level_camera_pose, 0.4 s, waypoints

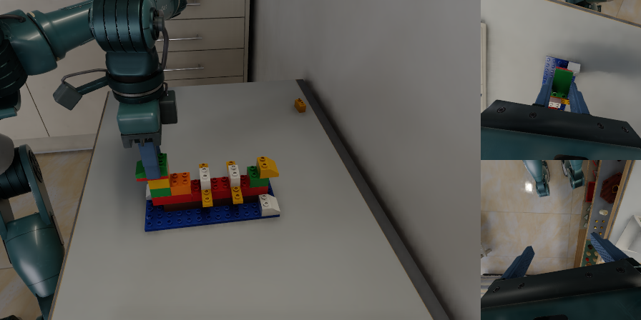R -499 178 107, 0 100 0, 91 0 41, 110. L -127 349 389, 0 100 -1, -15 1 99, 31. Base. Camera 463, 1 66 75, 100 -2 0
R375545277500600500591500541110 L468587347500600499485501599031 B500500500

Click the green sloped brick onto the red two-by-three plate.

L468586347500600500485500599022
